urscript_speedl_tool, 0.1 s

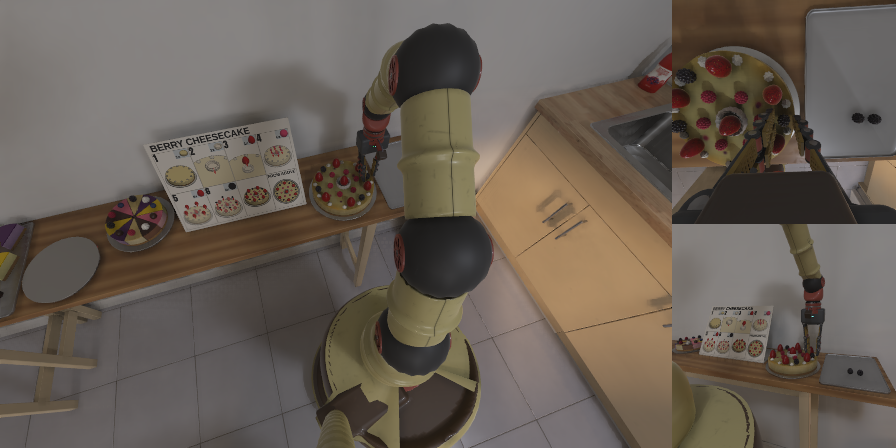R 113 784 652, 0 100 -1, 96 0 29, 28. Base. Camera 865, 0 87 49, 100 0 0

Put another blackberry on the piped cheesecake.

speedl(in_tool([-0.007, 0.006, -0.170, 0.00, -0.02, -0.09]), a=5)
rq_move(193)
set_base([0.000, 0.000, 0.00])
